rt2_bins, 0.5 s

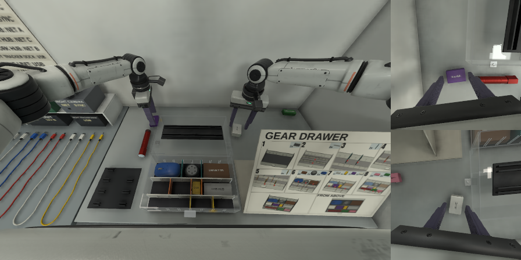R 540 -202 53, 0 0 -100, 25 97 0, 58. L 603 214 43, -1 0 -100, -99 -15 1, 76. Base. Head 0 52. Camera 145 0 518, 62 0 -79, 0 -100 0

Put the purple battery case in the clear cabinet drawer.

0 128 128 128 128 128 128 139 127 129 120 128 128 128 103 128 128 128 128 128
